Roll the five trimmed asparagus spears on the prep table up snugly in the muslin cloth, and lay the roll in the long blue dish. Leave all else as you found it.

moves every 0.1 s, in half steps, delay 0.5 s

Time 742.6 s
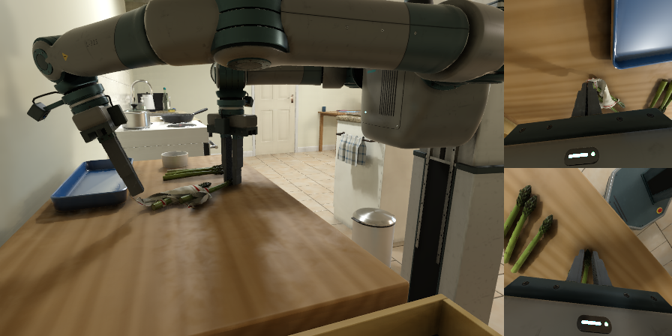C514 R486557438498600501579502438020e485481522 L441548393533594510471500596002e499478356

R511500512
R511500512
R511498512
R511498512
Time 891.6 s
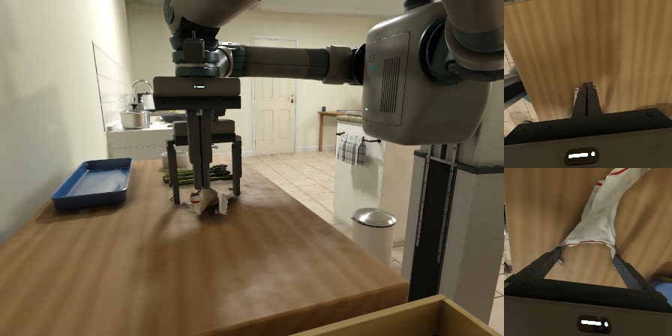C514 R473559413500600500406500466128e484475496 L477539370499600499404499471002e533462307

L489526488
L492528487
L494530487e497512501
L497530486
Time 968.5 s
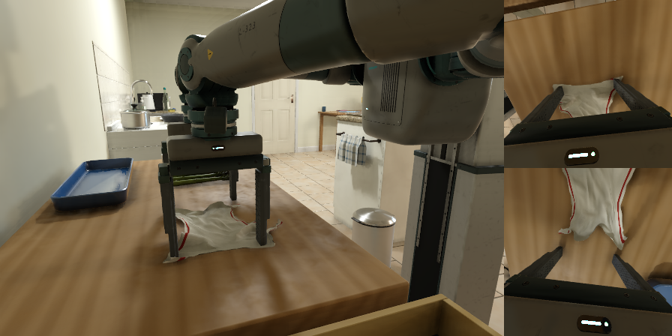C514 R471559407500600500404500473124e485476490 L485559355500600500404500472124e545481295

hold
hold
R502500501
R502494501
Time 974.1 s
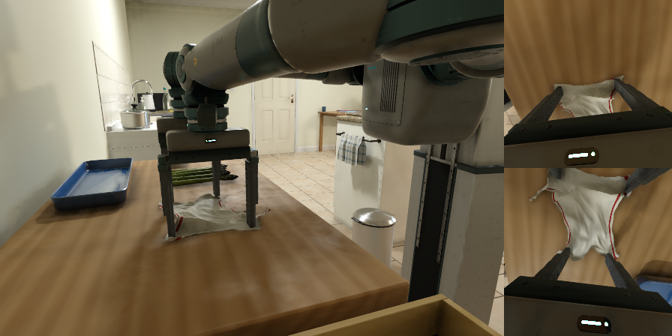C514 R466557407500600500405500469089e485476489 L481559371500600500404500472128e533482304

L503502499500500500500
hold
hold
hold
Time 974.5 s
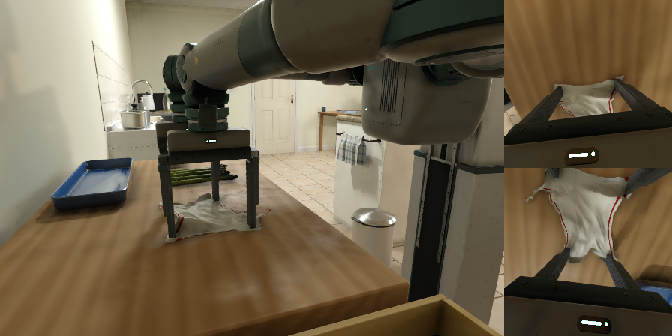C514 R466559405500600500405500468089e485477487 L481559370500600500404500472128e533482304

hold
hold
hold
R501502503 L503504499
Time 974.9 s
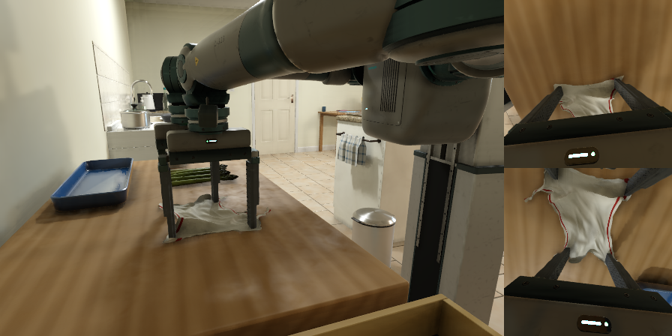C514 R466559404500600500406500467089e485477486 L481559370500600500404500472128e534482304

R501504503
L503506499
R502506501
hold
R502508501 L503508499
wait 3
R501506503
hold
hold
R502506501499500502507 L503506499
R503508502 L504506498
R504508505500502500507 L503506495
R506506506 L506506492
R507506507500502500507 L506508492
R507506507 L506508492
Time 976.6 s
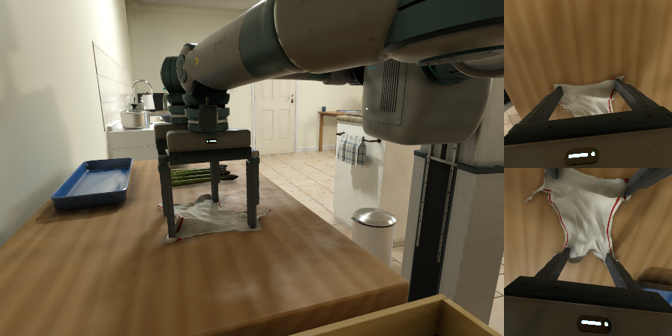C514 R466559404500600500406500467089e485478486 L481559370500600500404500472128e534482304

R506508506 L504506493
hold
hold
hold
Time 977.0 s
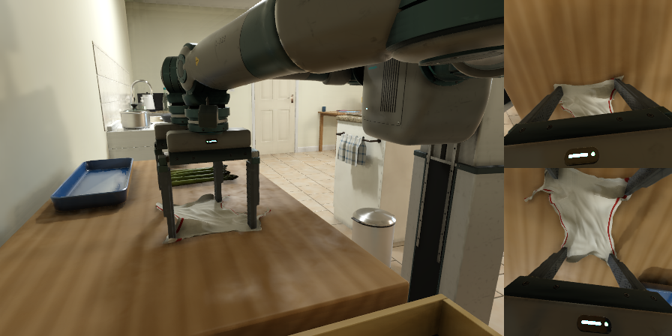C514 R466559404500600500405500467102e485478486 L481559369500600500404500472128e534482303

R504508505500502500507 L504508498
R506508506 L505508496
R507506507500502500507 L504506493
R507508507 L504508491498502499500
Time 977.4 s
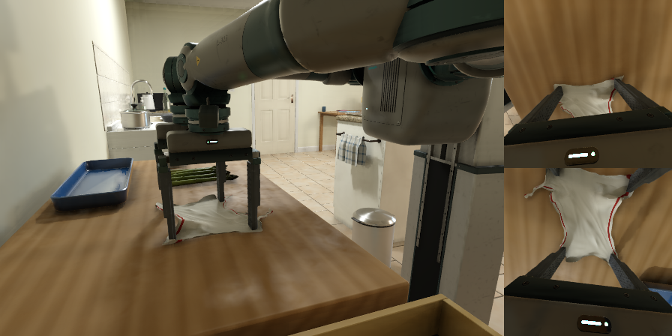C514 R467559405500600500405500468109e485477486 L481559369500600500404500472128e535482303

R506508509500502500506 L504508491
R506508509 L504508491
R506506509 L506508492
R504508508 L506508492
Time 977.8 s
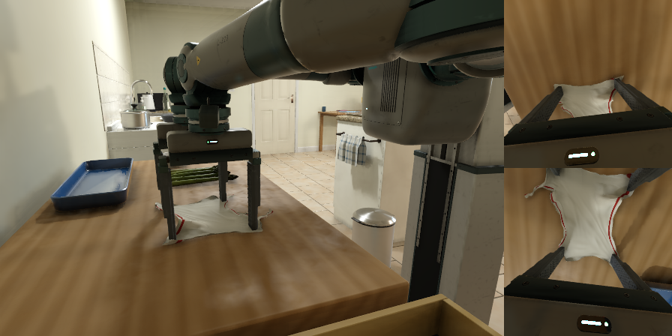C514 R467559405500600500405500468122e485477487 L482559368500600500404500471128e535482303

hold
hold
hold
hold
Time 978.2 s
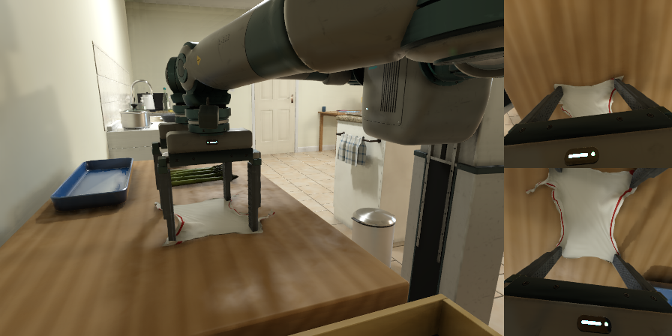C514 R468559406500600500405500469128e485477488 L482559367500600500404500472127e536482302

hold
L506506492
L507508486
L509508479
L508508477
R501506506 L509508475498498499500
L509508475
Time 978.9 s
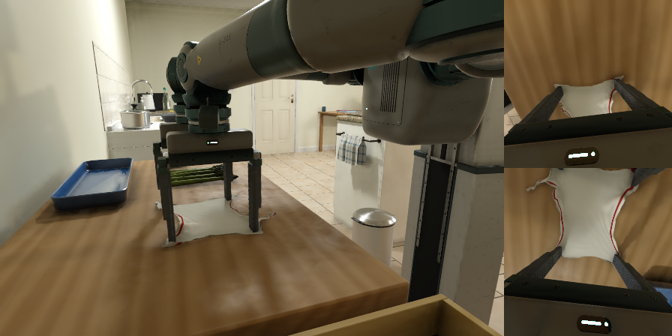C514 R468559406500600500405500469128e485477488 L482559367500600500404500472127e536482302

R501508506 L509508475
L508508477
L508508481
hold
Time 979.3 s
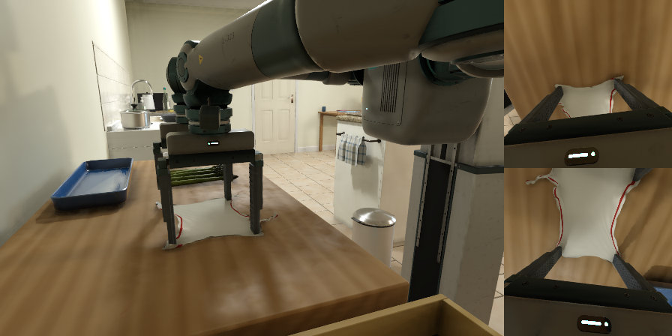C514 R468559406500600500405500469127e485477488 L483559364500600501404500472127e538482300

hold
L505508496
hold
hold
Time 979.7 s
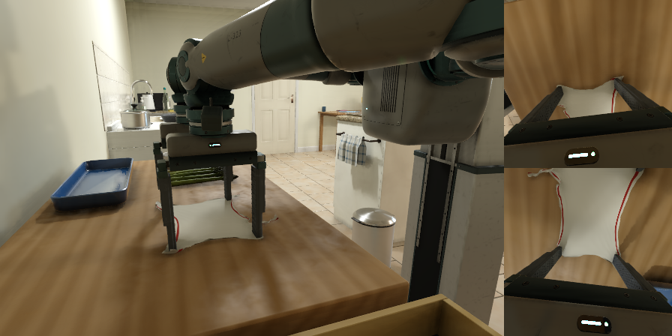C514 R468559406500600500405500469127e485477488 L483559361500600501404500471127e541483298

L506508492
L507508486498498499500
L509508479
L509508475
L509508475
L509508475498498499500
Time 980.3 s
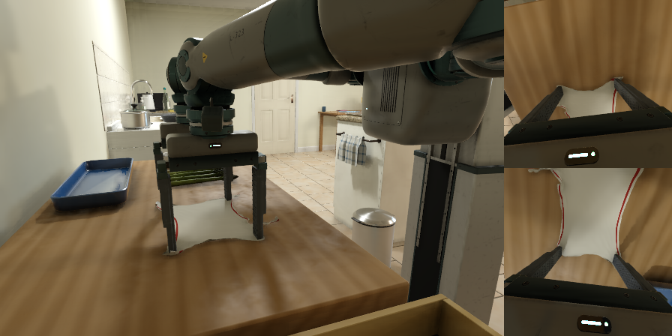C514 R468559406500600500405500469127e485477488 L484559360500600501404500471127e541483298

L509508475
L511508473
L509508475
hold
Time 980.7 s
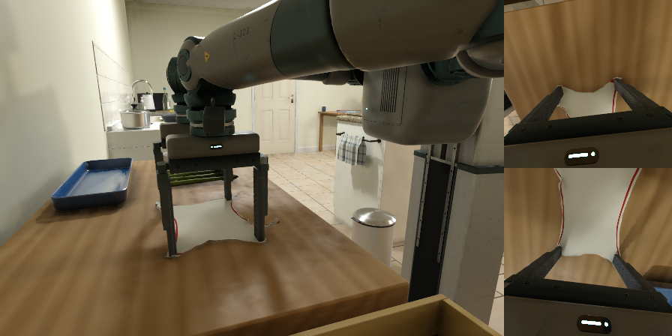C514 R468559406500600499405500469127e485477488 L484559357500600501404500470127e543483297

hold
hold
hold
R499506509
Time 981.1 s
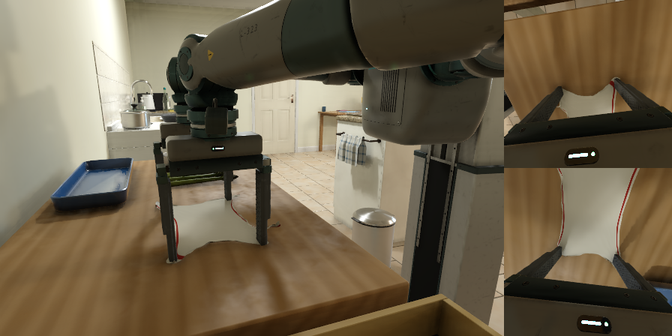C514 R468559406500600499405500469127e485477488 L485559354500600501405500470128e546483295

R497508515
R497508519 L505510496
R494508523503502499500
R493508524
R492508526 L505508496
R494510527
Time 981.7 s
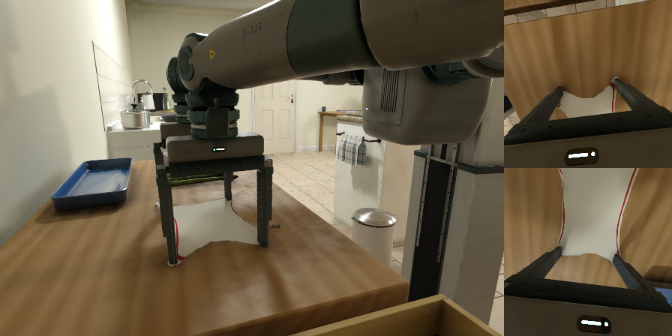C514 R468559406500600499405500469127e485477488 L485559353500600501405500470128e547483294

R494510527501504498500 L504508498
R494508527 L504510498
R494508527
R495510526
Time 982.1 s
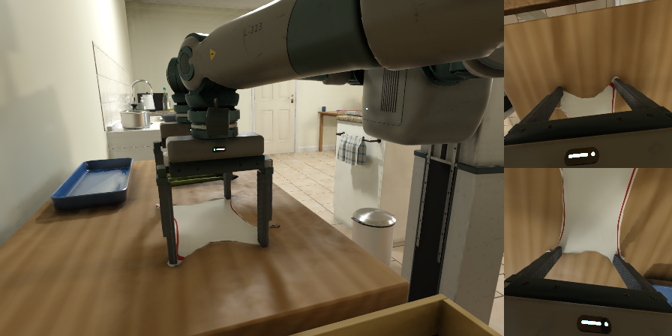C514 R468559408500600499405500469128e485477490 L485559353500600501405500470128e547483294

L504508498
hold
hold
hold
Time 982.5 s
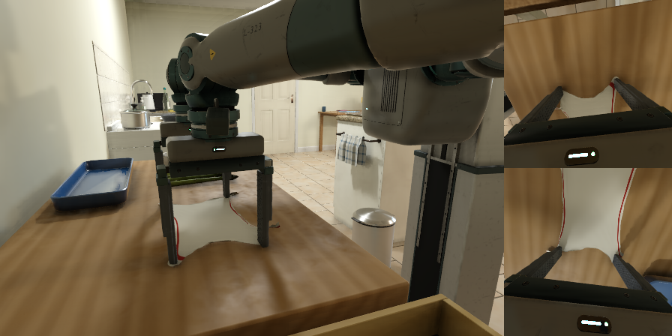C514 R467559411500600499405500469128e484477493 L485559353500600501405500470128e547483294

hold
hold
hold
hold
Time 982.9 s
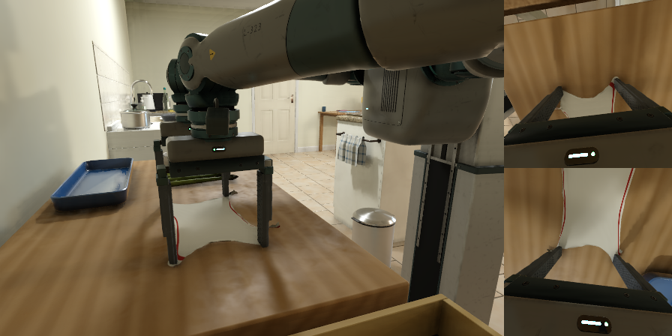C514 R466559412500600499405500469128e484477495 L485559353500600501405500470128e547483294

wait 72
R499508509
R500508507
R499508504503502499500
R501508503 L504506498
R502508501
R502508501
R503506499502502501500 L504508498
R503506499
hold
L504506498
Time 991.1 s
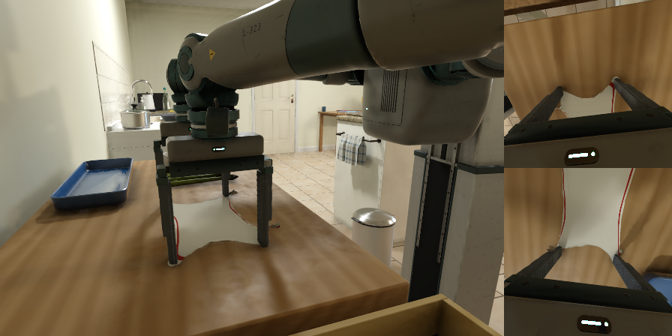C514 R466559412500600499405500470128e484477495 L485559353500600501405500470128e547483294

R502508501
hold
hold
hold
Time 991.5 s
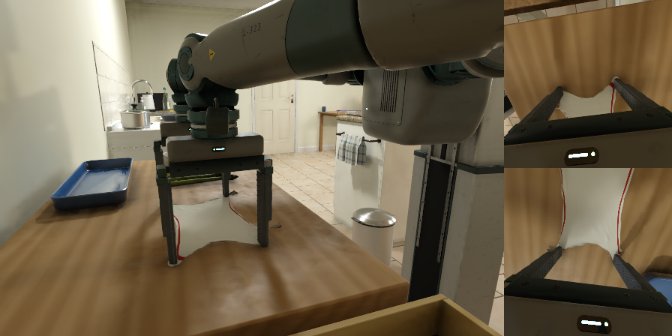C514 R466559412500600500405500470128e484477494 L485559353500600501405500470128e547483294

R503506499
R502506497500500500500
R504506493 L504508498
R504506493
R506506492
R506506492 L504506498
R506508492
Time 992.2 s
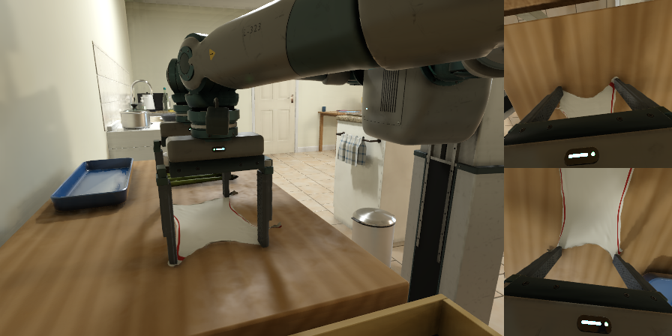C514 R467559412500600500404500470128e484477494 L485559353500600501405500470128e547483294

R506506492501498498500
R507506493 L503508499
hold
hold
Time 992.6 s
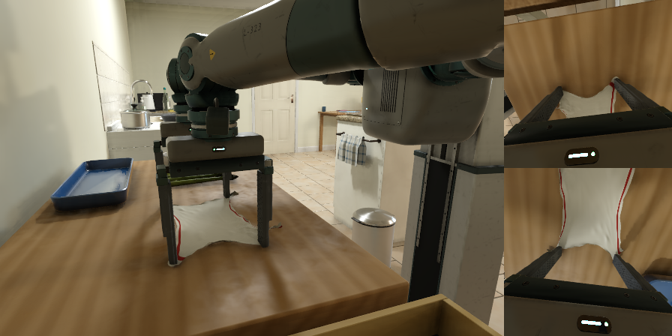C514 R467559410500600500405500470128e484477492 L485559353500600501405500470128e547483294

hold
hold
R503508499 L503506499
R504506498500500500500
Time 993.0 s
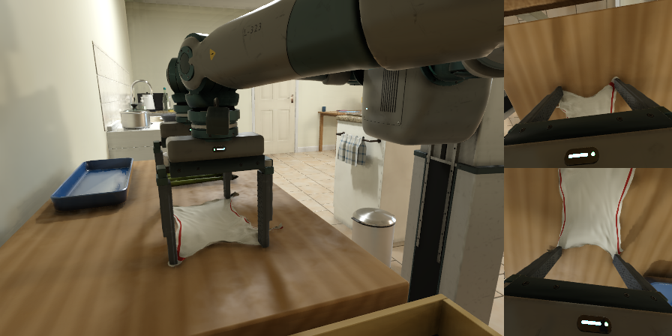C514 R467559409500600500405500470128e485477491 L486559353500600501405500470128e547483294

R505506496
R505508496
R505506496 L503508499
R505506496
R506506494 L503506499
hold
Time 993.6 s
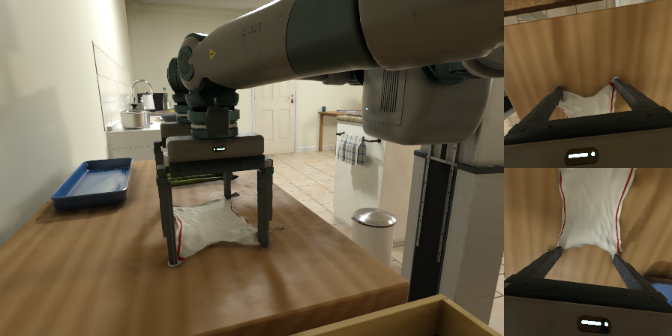C514 R468559408500600500405500470128e485477490 L486559353500600501405500470128e547483294

R505506496
hold
hold
hold
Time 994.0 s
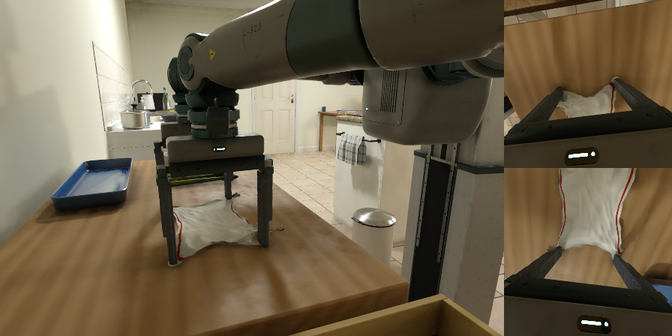C514 R468559407500600500405500470128e485477489 L486559353500600501405500470128e547483294

R502498501 L503498499
R502490501 L503490499
R502482501 L503482499
R502478501500498500497 L502478501500502500496
R505480503499486502500 L501480503500512500500
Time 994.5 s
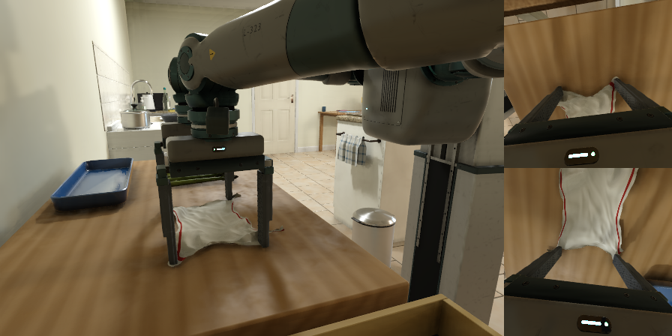C514 R468559407500600500405500470128e485477489 L486559353500600501405500470128e547483294

R511486502500472500497 L498484503498526499495
R516490501500464500500 L492490502498536499500
R522490500500460500497 L484492502500542500496
R528492497498458499500 L478494500500544500500
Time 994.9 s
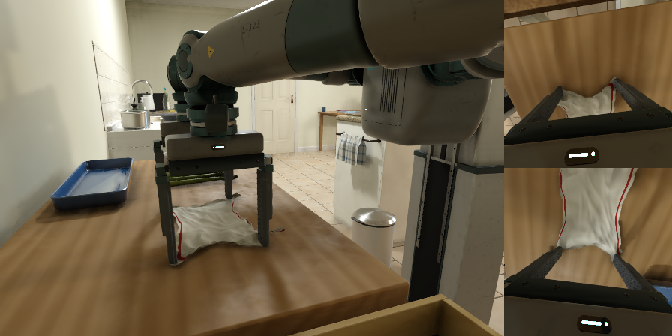C514 R468558406500600500405500470127e485477489 L486558352500600500405500470128e547483294

R534492496498458499496 L474492499500544500496
R538492494500458500500 L471492497499542502500
R542492492500460500497 L471492497499542502496
R542492487500458500500 L471492497499542502500
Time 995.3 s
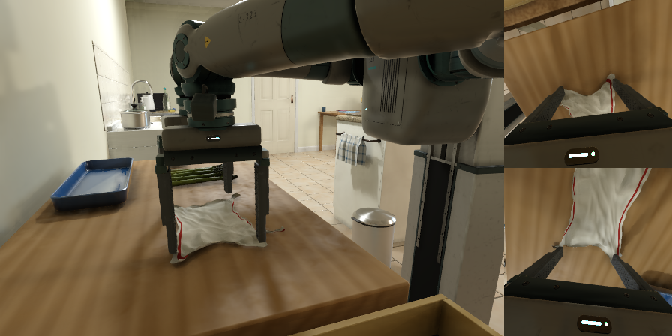C514 R470555406500600500410500455119e485475489 L485555352501600500401501484116e546482294

R540494486500458500497 L471492500500544500496
R536496486500458500500 L473494501500542500500e478496514
R533498483500460500496 L476496503500542500496e478496514
R529498481500460500500 L481498507500542500500e479498513
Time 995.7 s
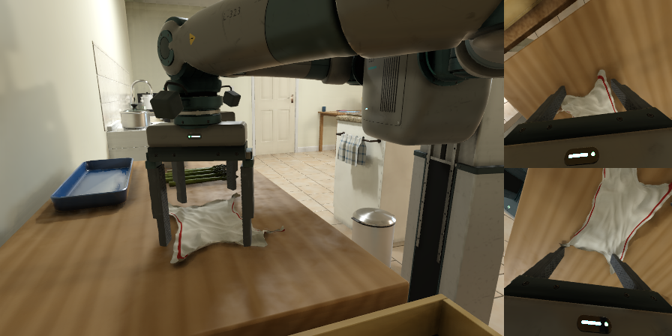C514 R475554405500600500424500435112e485475489 L480554352501600500400501510108e544481296

R526498479500460500500 L488498507500542500497e485502512
R521498476500460500500 L493498507499542502500e488500511
R518498473498462499495 L496498509499540502500
R517498471498464499500 L497498512500538500500
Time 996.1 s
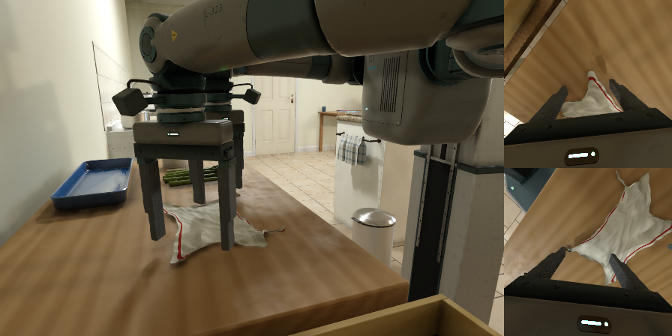C514 R482553403500600500442500418105e485474488 L475554351501600500406501535100e541481298

R516500469500466500497 L497498515500538500495
R516500465500466500500 L498500518500538500500
R517500461499464502497 L498500518500538500497
R516500458499464502500 L497502519500538500500
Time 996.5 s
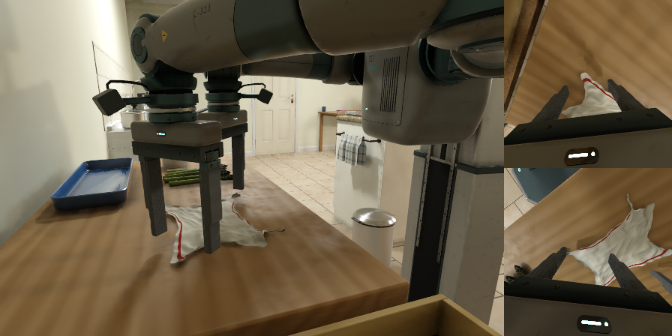C514 R485553399500600500463500407100e486474484 L472554352501600500418501557097e539481300

R518502455499464502497 L497502519500538500497
R518504455500466500500 L497502522500536500500
R521504451500466500497 L499502523500536500497
R520504448500466500500 L498504525500538500500
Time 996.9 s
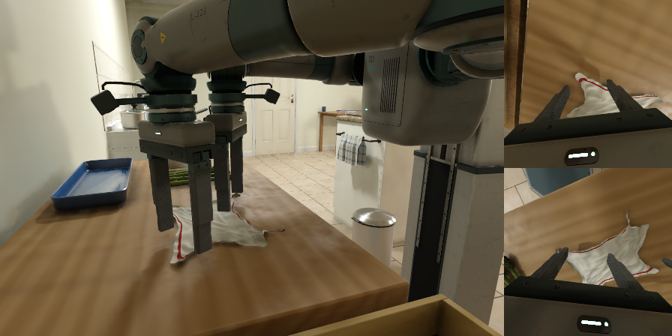C514 R488554393500600500483500401094e487475478 L472554354501600499433501574089e537481301

R519504446499464502500 L498504525502538501500
R521504444499464502500 L496506524502538501500e484500513
R519504446499466502500 L496506524500536500500
R513502463 L498504518500526500500
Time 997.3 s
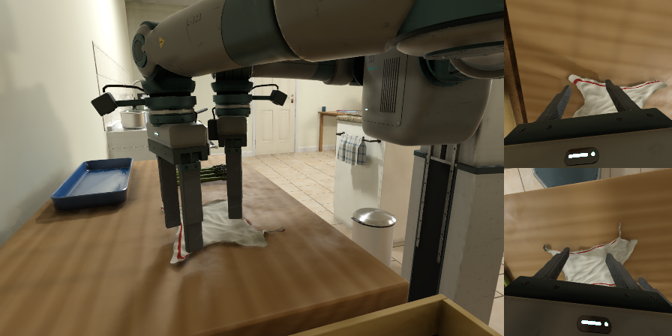C514 R491554385500600500504500400088e489477471 L471554357501600499450501587083e535481303

R508502481498488499503 L499500512500514500503
hold
R503498502500498500494 L502498504500500500495
R503498502499500502500
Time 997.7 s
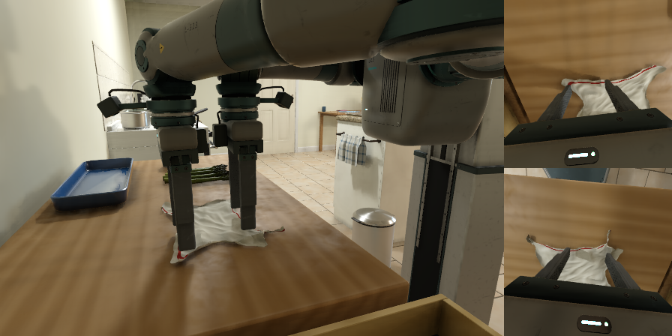C514 R494555376500600500525500403088e493478461 L470556361501600500471500596083e533482304

hold
R502498501
hold
hold
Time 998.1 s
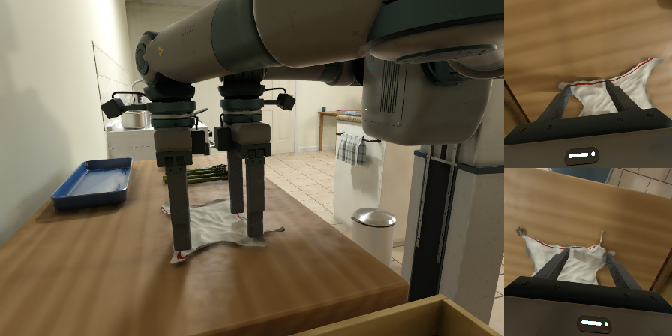C514 R495556372501600500532500405091e495479457 L469556363501600500480501598084e531482306

hold
R499502504500498500503
R499506504500496500496 L502500504499502502500
R498508506500496500500 L501502506501504503500
R499508504500496500494 L500504507501504503503
R499508504500494500500 L500504507
R498508503 L501502506500502500495
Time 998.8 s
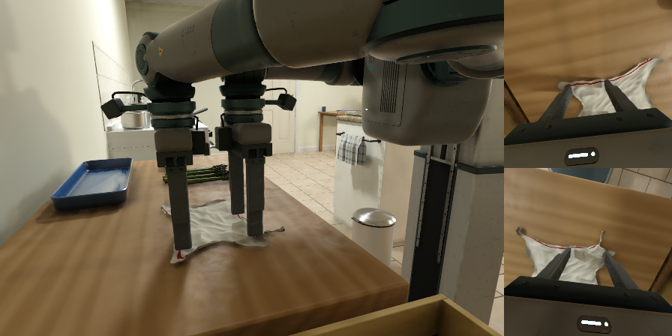C514 R495556372500600500532500405085e495479457 L470556363501600500479501598081e531482306

R498506503 L502500504500502500500
hold
L502498504
hold
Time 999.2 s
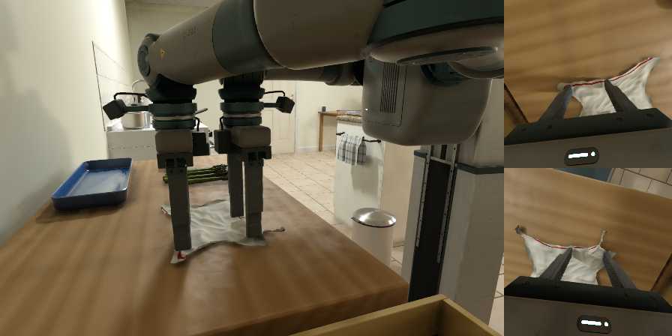C514 R495557372500600500534500406079e495480457 L469557363500600500481500598084e531482306

hold
hold
hold
R503500502 L502500501
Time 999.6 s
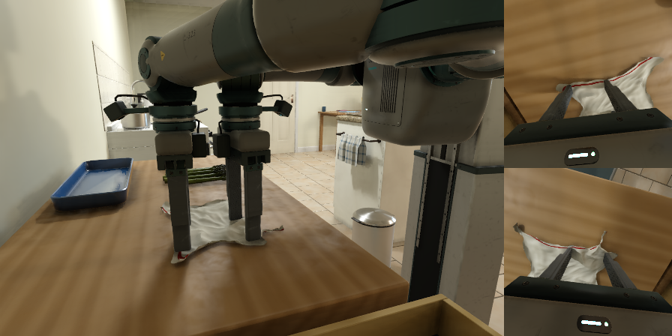C514 R494559372500600500536500407079e495481457 L469558364500600500482500598079e531482306

R503502502 L502504501
R503506502 L502506501
R502508504 L502508501
L502510501
L502510501
L502512501
hold
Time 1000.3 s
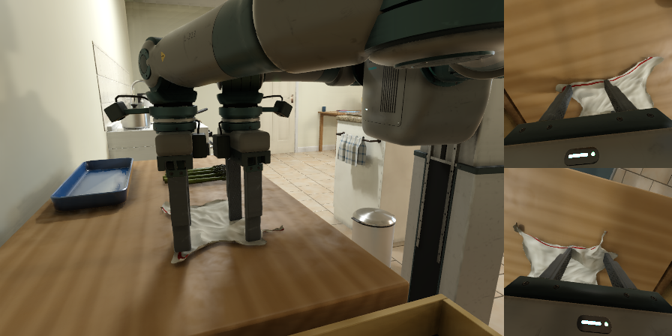C514 R494559372500600500536500407079e495481457 L469558364500600500482500598079e531483306

L502510501
R502508501 L502508501
hold
hold
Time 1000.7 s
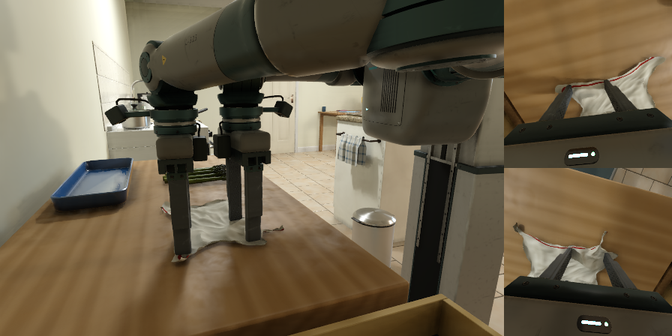C514 R494559372500600500536500407079e495481457 L469559364500600500482500598079e531483306

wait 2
R503506502500500500503 L501506503500500500504
R505506503 L497506501500498500500
R508506506500502500503 L494508501500498500507
R511508505 L493506500500498500500
R511506505500502500504 L493506500500496500504
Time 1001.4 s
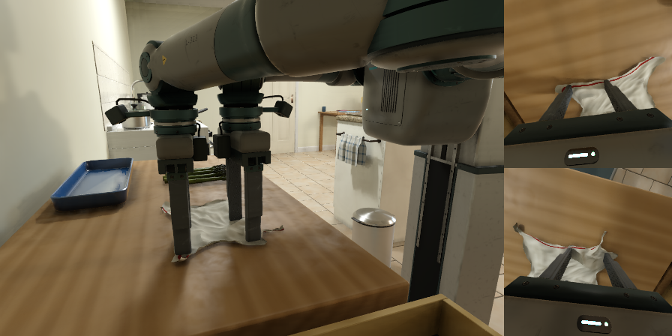C514 R494559372500600500536500407079e495481457 L469559364500600500482500598079e531483306

R511506505 L493506500
R511508505 L496508499
hold
hold
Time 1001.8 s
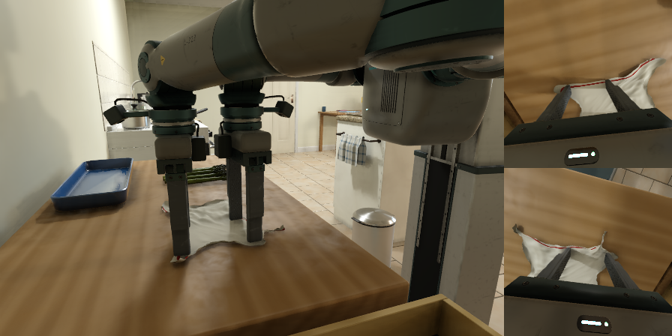C514 R495559373500600500536500407084e495481457 L469559364500600500481500598085e531483306

hold
hold
hold
R505506503501502498503 L497506501500498500503
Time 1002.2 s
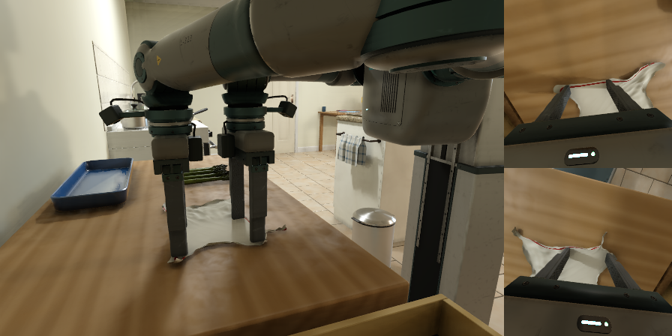C514 R496559373499600500535500406088e495481457 L468559363500600500479500598089e530483307

R509508504 L494508498
R511508505501502498506 L492508497500496500505
R514506504500502500500 L492506497
R514506504500502500509 L492506497499496502503
R514508504500502500500 L492508497
R511508505501502498500 L492508497
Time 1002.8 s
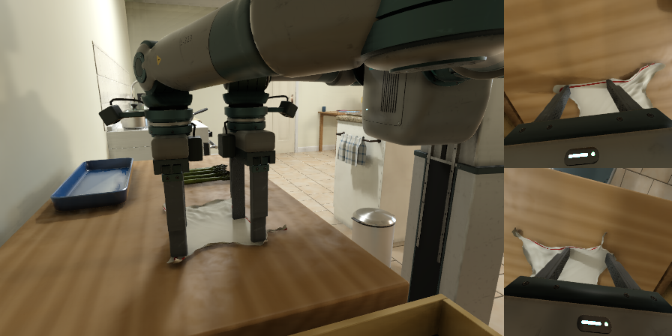C514 R496559373499600500535500406088e495481457 L468559363500600500479500598091e530483307

hold
hold
hold
hold
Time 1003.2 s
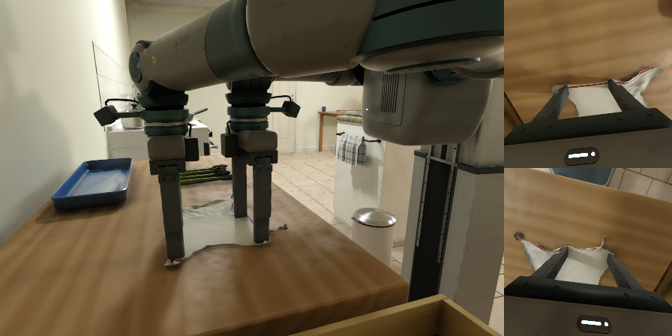C514 R497559373499600500533500406097e495481458 L466559363500600500477500597097e530484307

R508506503500500500504 L497506501500498500504
R511508505 L496508499
R514508507501500498507 L494508498500496500504
R516508508 L491508499
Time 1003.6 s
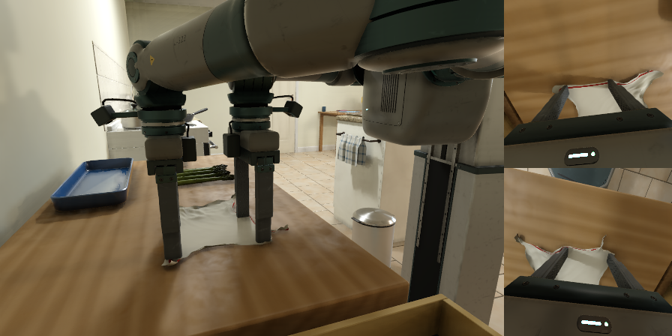C514 R498559373499600500532500405097e495481458 L465559363500600500477500597097e529484307

R517506507499502497504 L491508499499498502504
R517508507 L489508498499498502500
R516508506
hold
hold
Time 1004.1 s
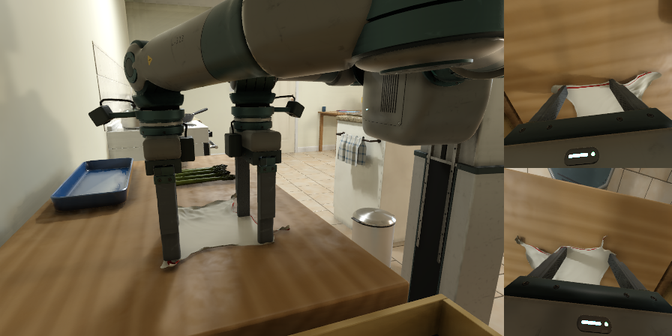C514 R499559374499600500532500405104e494480458 L465559363500600500476500597104e529484308

hold
hold
hold
hold
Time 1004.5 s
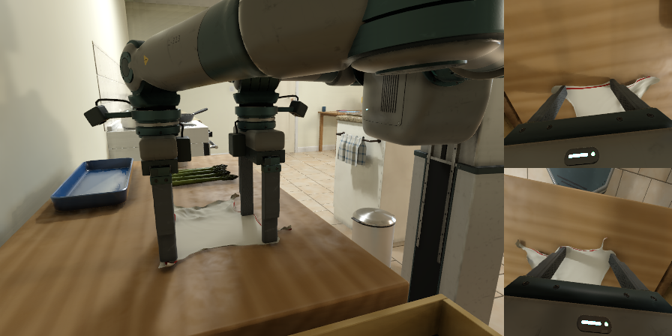C514 R500559374500600500531500405107e494480459 L463559362500600500474500597107e528484308

R508506503501500498505 L497508501500500500503
L496506499
R509508504 L494508498500498500503
R512508503 L494508498
R514508504500498500503 L494508498499500502503
R514508504 L494508498499500502500
R514508504 L494508498
